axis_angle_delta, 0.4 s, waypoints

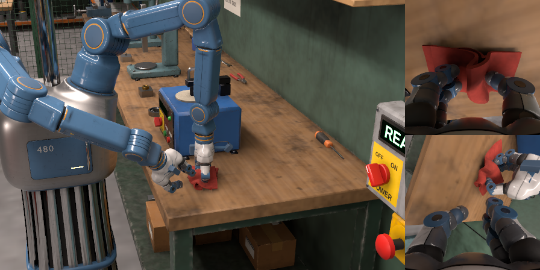R 332 331 937, -35 61 -71, -36 61 70, 25, tips 0 -18 116, 15 30 125, -15 29 125. L 211 438 879, -5 1 -100, 98 -20 -5, 37, tips 0 31 115, 15 -29 117, -15 -29 117. Camera 1710 8 1682, -88 25 -40, 27 96 0

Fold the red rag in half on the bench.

right position: 0.0 0.1 0.0; gripper: 2.6; thumb: 0.0 -0.1 0.1; index: 0.0 0.5 0.0; middle: 0.0 0.4 0.0
left position: -1.2 0.3 -0.3; rotation: 0.03 1.00 0.04 0.7; gripper: 3.8; thumb: 0.0 0.1 0.1; index: 0.0 -0.1 0.1; middle: 0.0 -0.1 0.0
